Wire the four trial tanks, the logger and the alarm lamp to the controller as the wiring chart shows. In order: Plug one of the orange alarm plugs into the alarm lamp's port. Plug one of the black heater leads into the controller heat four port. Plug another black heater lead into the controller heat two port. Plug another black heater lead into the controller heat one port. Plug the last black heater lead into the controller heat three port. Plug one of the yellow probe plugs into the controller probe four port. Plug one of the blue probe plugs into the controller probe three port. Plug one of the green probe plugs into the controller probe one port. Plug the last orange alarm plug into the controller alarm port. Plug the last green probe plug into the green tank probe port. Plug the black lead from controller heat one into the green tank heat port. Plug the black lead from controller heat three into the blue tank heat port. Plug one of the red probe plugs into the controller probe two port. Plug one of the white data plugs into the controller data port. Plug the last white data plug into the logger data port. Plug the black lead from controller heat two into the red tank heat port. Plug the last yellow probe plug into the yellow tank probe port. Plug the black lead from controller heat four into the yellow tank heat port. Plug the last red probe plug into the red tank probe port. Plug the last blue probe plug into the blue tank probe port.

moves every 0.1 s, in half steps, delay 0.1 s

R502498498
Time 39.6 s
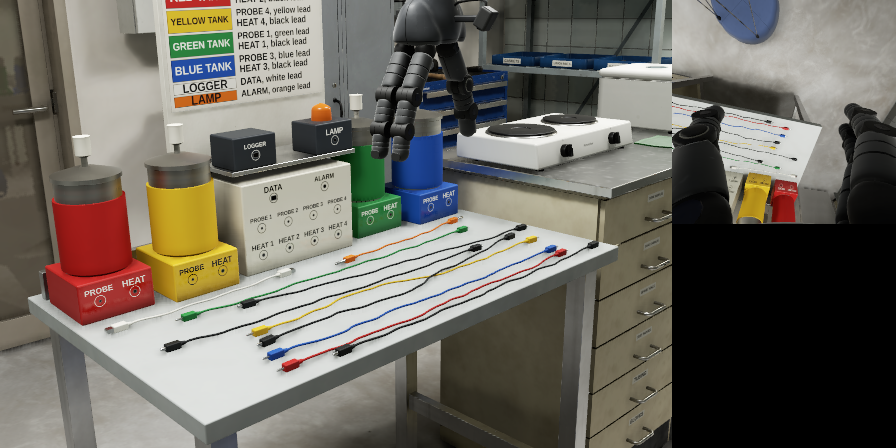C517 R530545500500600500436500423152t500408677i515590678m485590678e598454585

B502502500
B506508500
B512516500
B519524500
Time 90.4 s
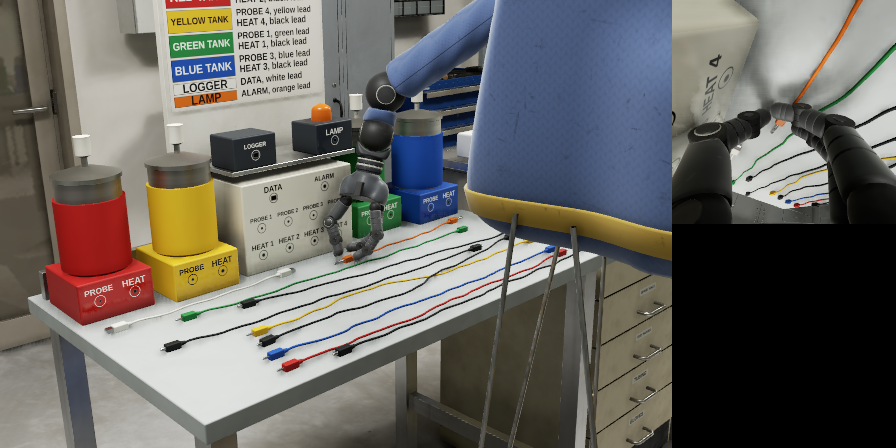C517 R505638664476594476592515465012t500472677i515493664m485521677e612491664

Rt500503500
Rt500506500m500498501
hold
Rm500498500
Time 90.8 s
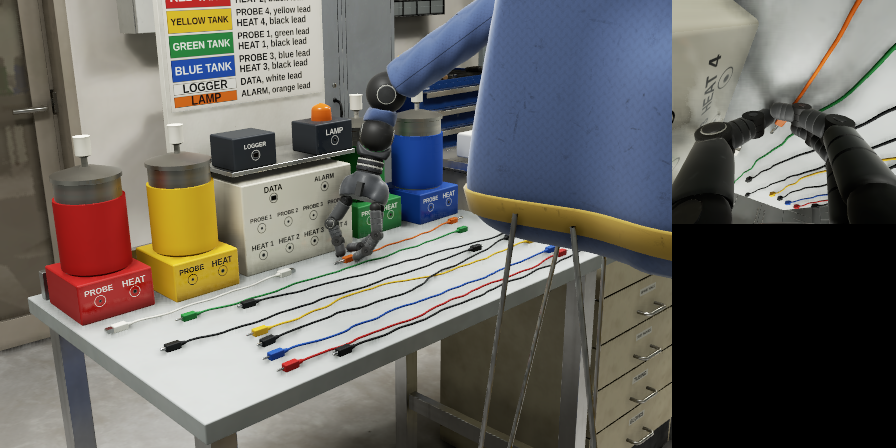C517 R505639664476594477592515465006t500478677i515493664m485520678e613490664

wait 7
R500498498
hold
R502498498
R502498500
R502500500
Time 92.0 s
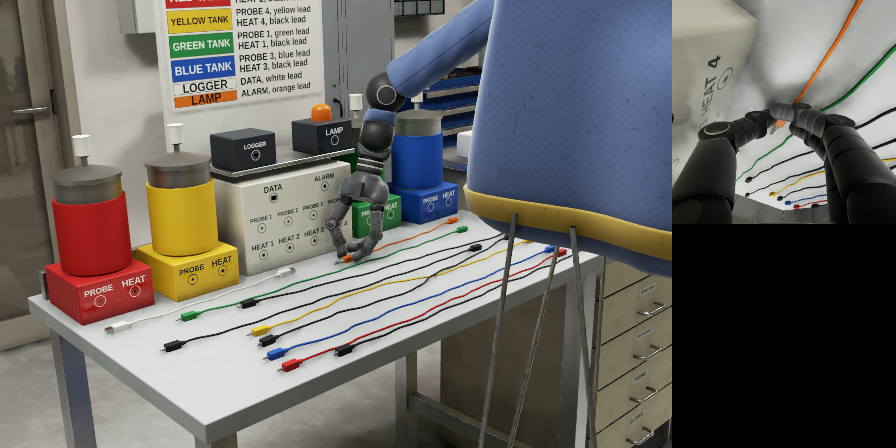C517 R505639664476594477592515465003t500480677i515493664m485518678e613491664

hold
R502498498
R500498500
hold
R500498498
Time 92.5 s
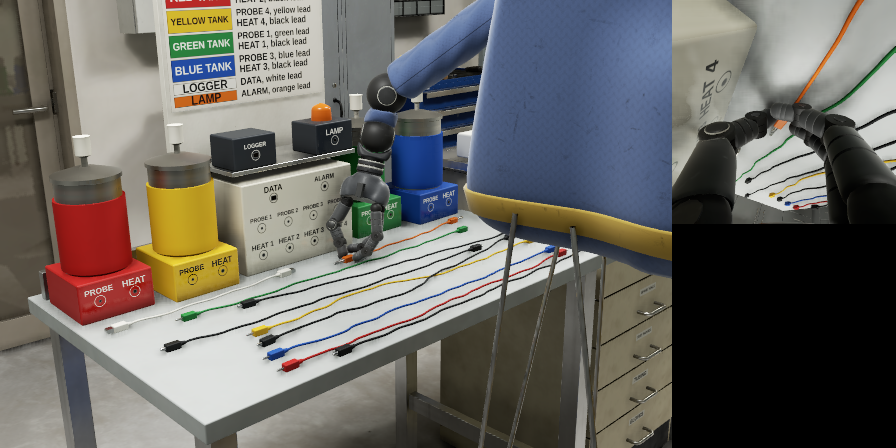C517 R506639665476594477592515465003t500480677i515493664m485518678e613491664

Rm500501501
Rm500502501
Rt500508500m500500501
Rm500493501
Rt500509499
Rt500513497m500493501
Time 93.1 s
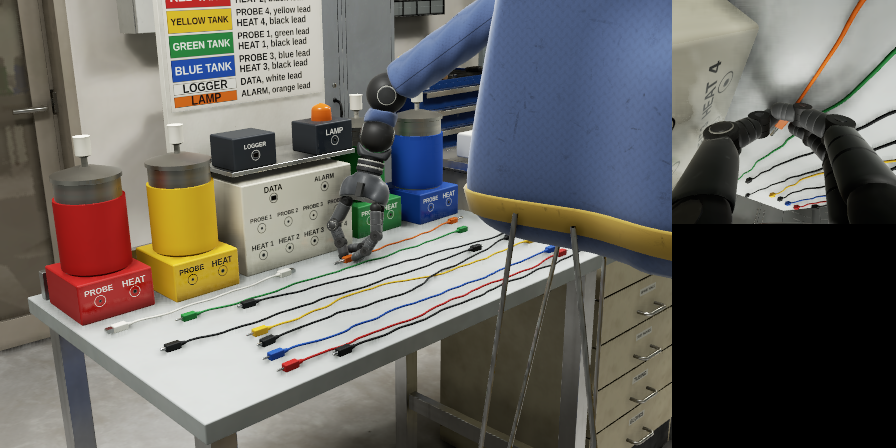C517 R505639665476594477592515465000t500483678i515494664m485515679e613491664

Rt500516495m500493499
Rt500518494m500491497
Rt500519492m500490495
Rt500519490
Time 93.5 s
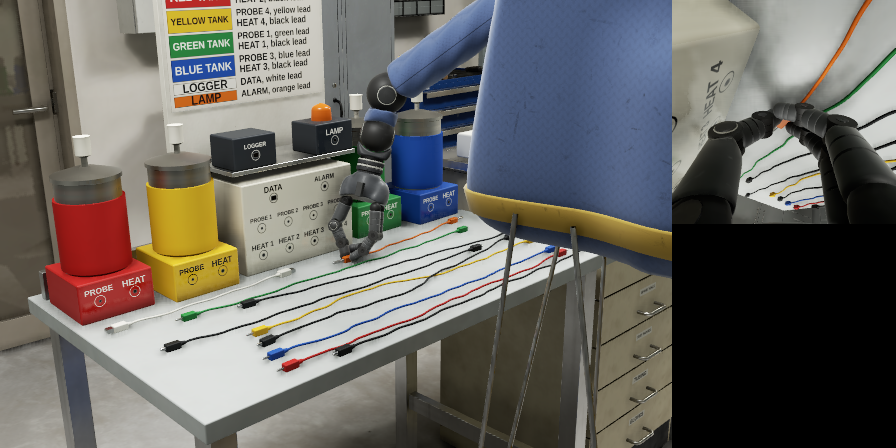C517 R505639665475594477592516465000t500487678i515496665m485513680e613491664

Rt500518490
Rt500516491m500487495
Rt500515491m500485494
Rt500514491m500484493
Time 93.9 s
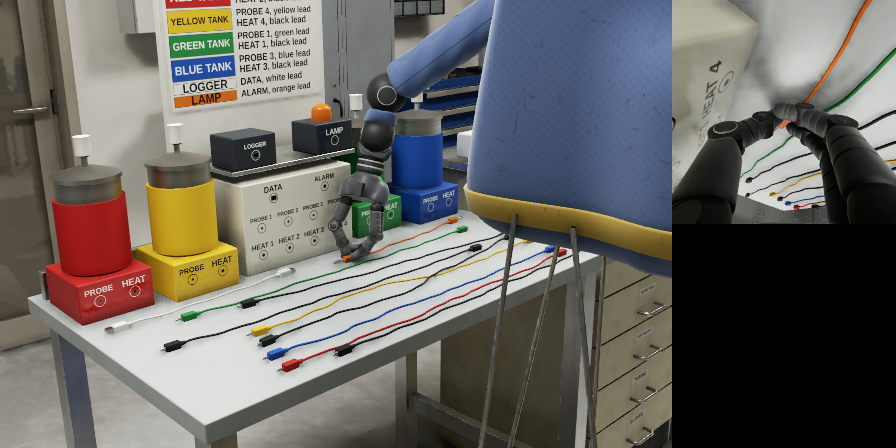C517 R505639665475594477592515465000t500488677i515497665m485514679e613491663

hold
Rt500488500m500508500
R500498498500500500500t500490499
Rt500491498m500509500
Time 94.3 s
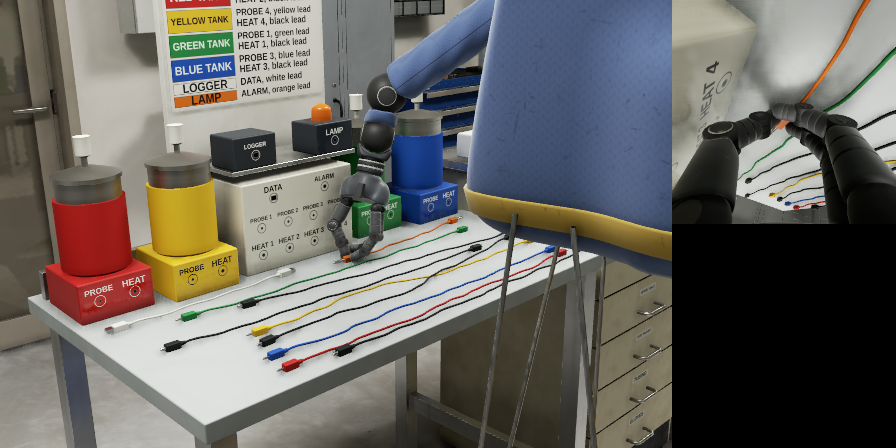C517 R506639665476594477592515465000t500482676i515494664m485514678e613491663

Rt500493500m500511501
Rt500497501m500512502
Rt500499502m500511504
R502498496t500501501m500505503
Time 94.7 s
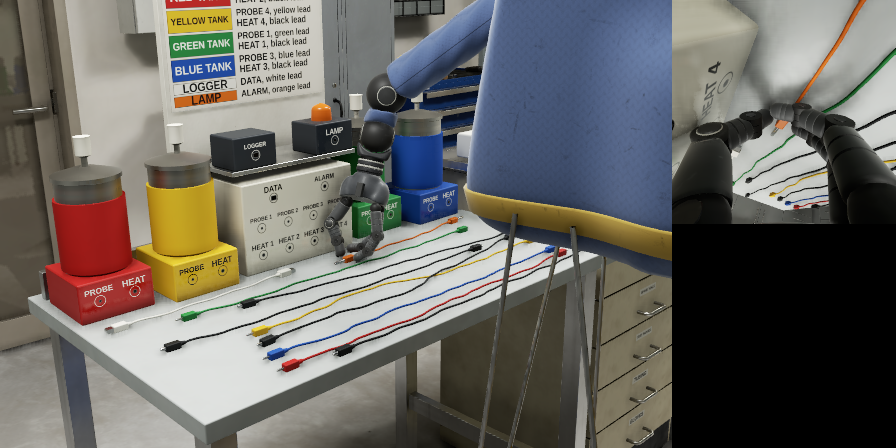C517 R505639665476594476592515465010t500475676i515493663m485522678e612491663

Rm500499502
Rm500496502
Rm500493501
Rm500493501
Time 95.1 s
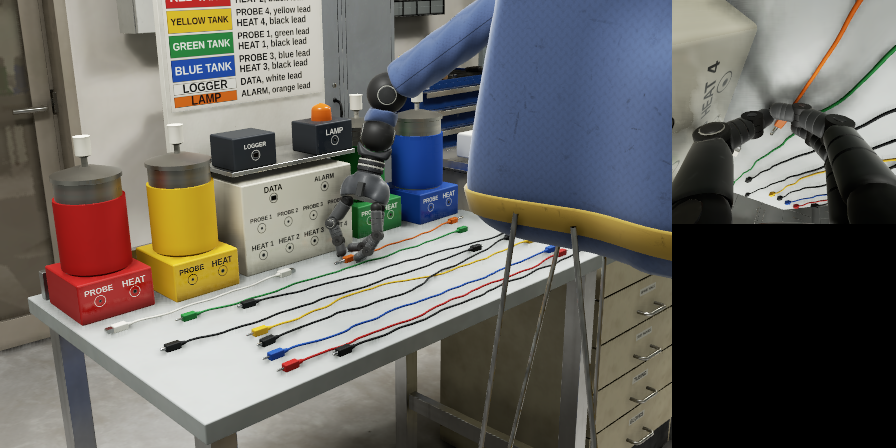C517 R506639665476594476592515465008t500476676i515493663m485520680e613491663

Rm500495500
Rm500501500
Rm500507500
R500498498m500507499
R500496498m500507499
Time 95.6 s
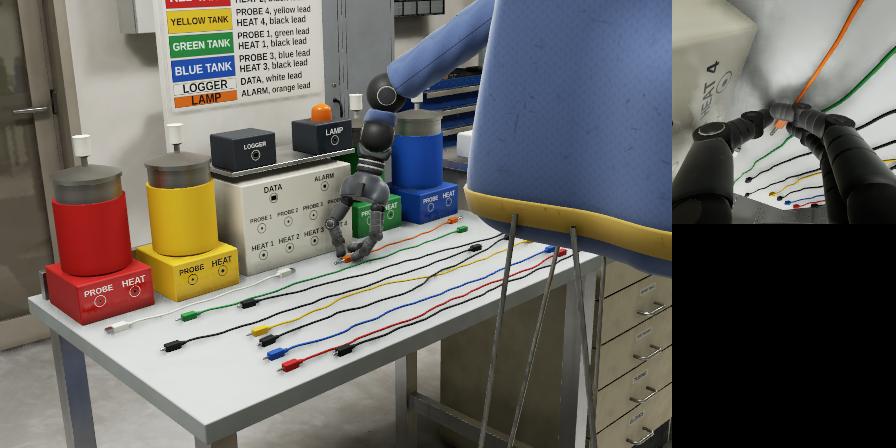C517 R506639665476594476592515465005t500476676i515493663m485514679e613491664

R500492498m500509499
Rm500509501
R500492496500504498500m500502501
R502494496500510496500m500497500
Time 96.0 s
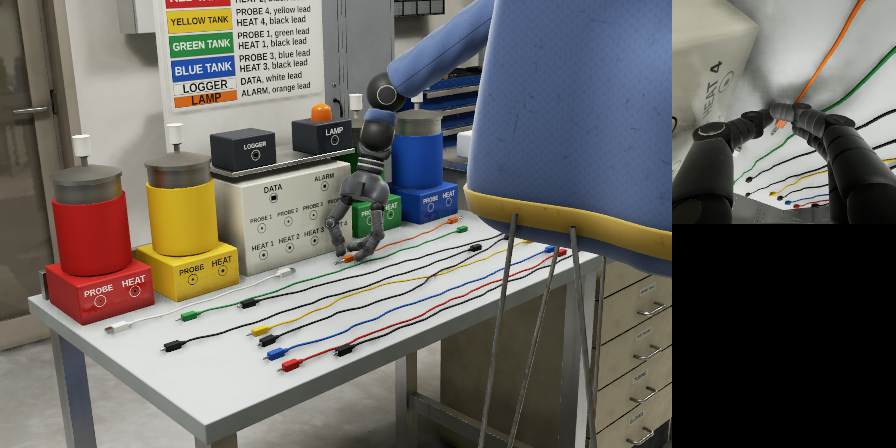C517 R506639665476594476592515465010t500475676i515493663m485524678e613491664

R500494496500512494500m500495500
R500494496498512494500
R498496496498510496500
R500498496500508496500
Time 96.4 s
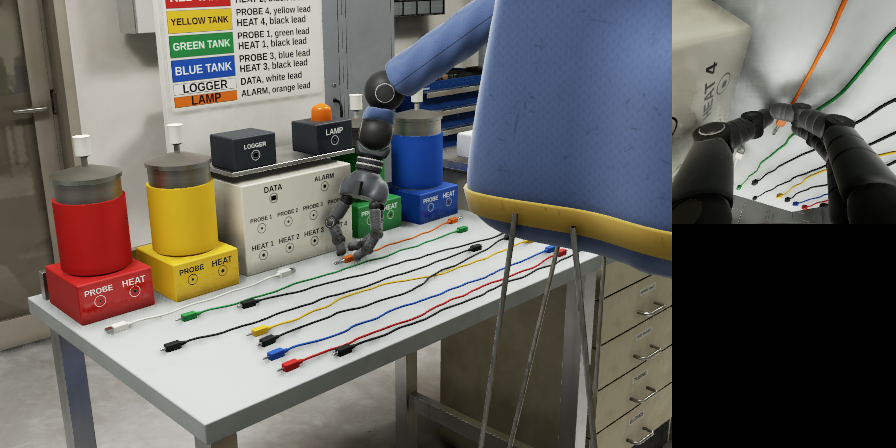C517 R506638665477595477590511458009t500475676i515493663m485521678e612491664

R500498496500506496500
R500496496500504498500
hold
hold
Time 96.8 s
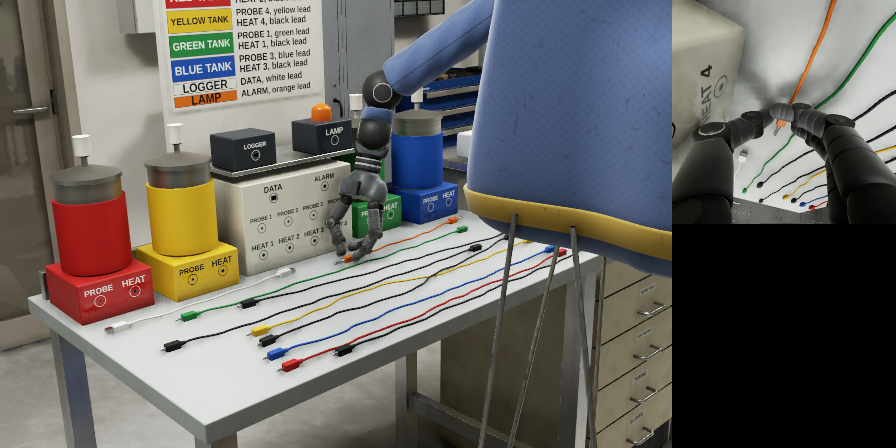C517 R506638665478595478588509453009t500475676i515493663m485521679e612491663

Rt500504500m500498499
hold
Rm500498500
hold
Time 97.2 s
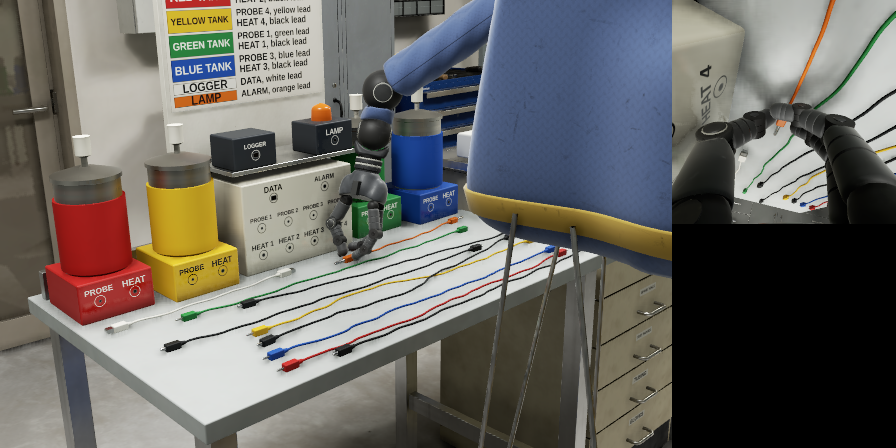C517 R506638665478595478588509453004t500479676i515493663m485519678e612491663

hold
hold
Rt500501500
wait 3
R500498498
R500500498e488500500
R500500496
R500500496
hold
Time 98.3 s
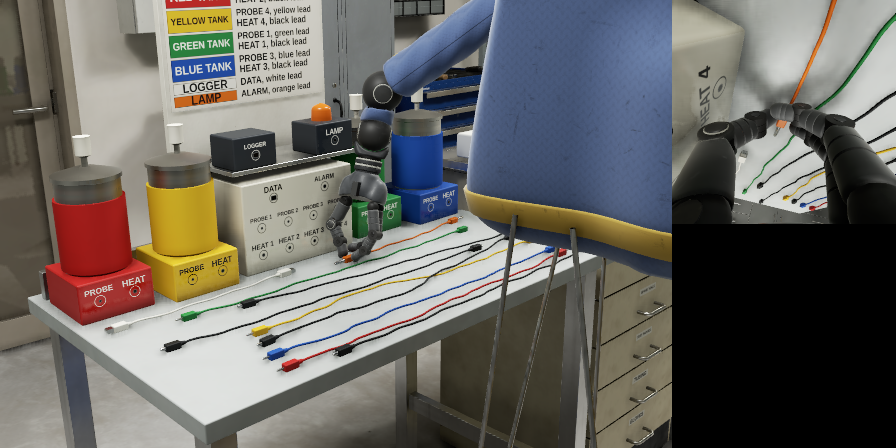C517 R505639664478595478588509453003t500480676i515493664m485519678e611490664

R502500498
R500500498
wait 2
Rm500492500
Rt500508501
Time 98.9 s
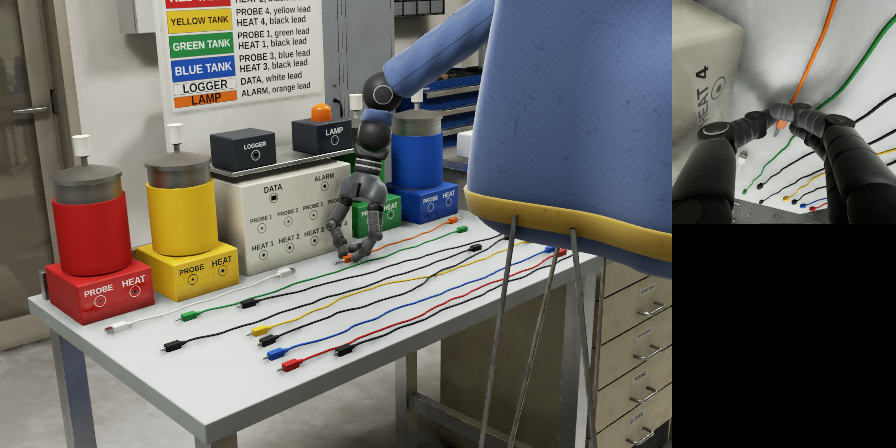C517 R505639664478595478588509453003t500480676i515493664m485519678e611491663

Rt500510501
Rt500509501
Rt500511499m500497499
Rt500510497m500495498
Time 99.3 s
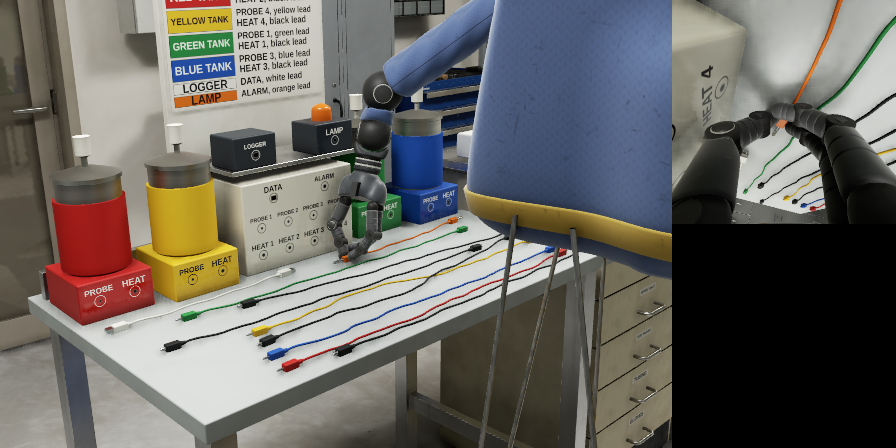C517 R505639665478595478588510453000t500484679i515495665m485513679e611490663

Rt500509494m500493497
Rt500502496m500491496
Rt500498496m500490495
Rt500499496m500489496
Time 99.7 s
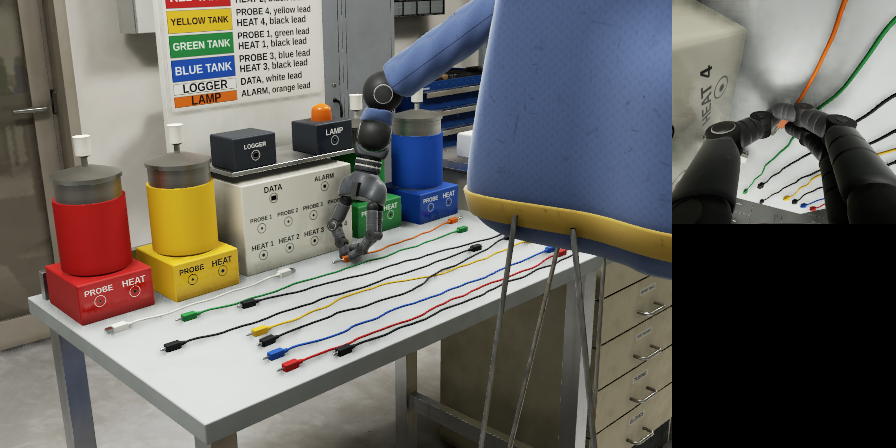C517 R505639665478595478588510453000t500484677i515495665m485512678e611491663

hold
Rt500505498m500494499
Rt500509500m500497500
Rt500509501m500500501
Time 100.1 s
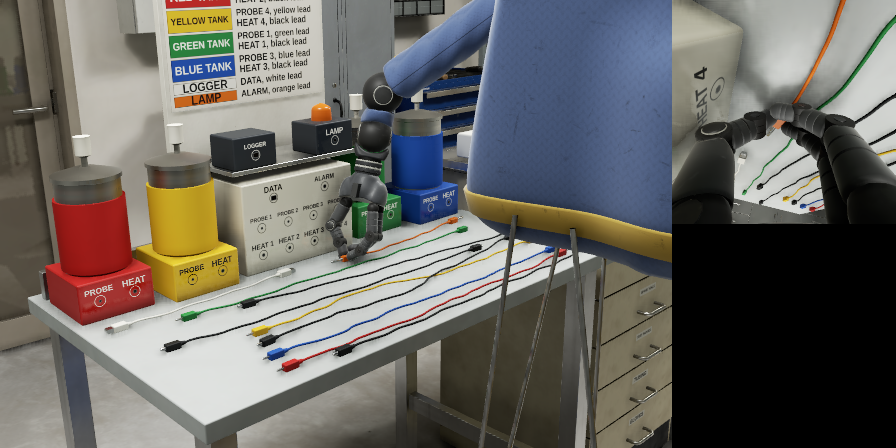C517 R506639664478595478588509453000t500480675i515493663m485507677e611491663

R502494496m500502501
R502492494m500502500
R502488494m500501498
R502480494
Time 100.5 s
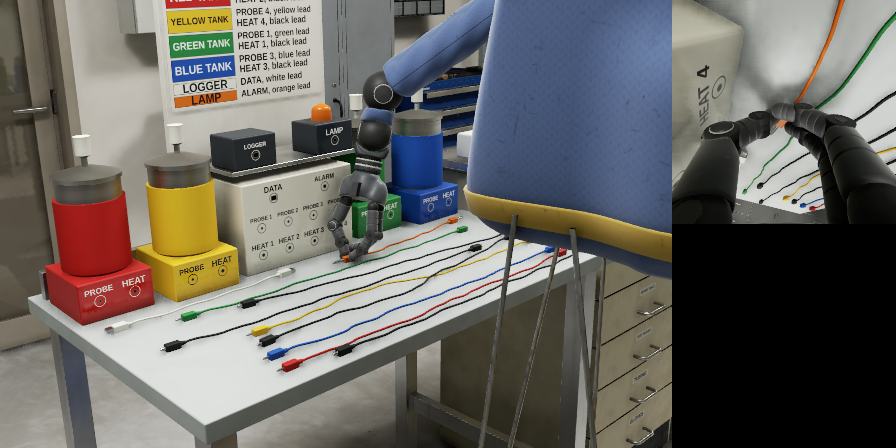C517 R506639664478595478588509453000t500484677i515495665m485512680e611490664

R502474492t500505499m500497497
R504468490m500494497
R508466488m500492498
R512466486m500491498
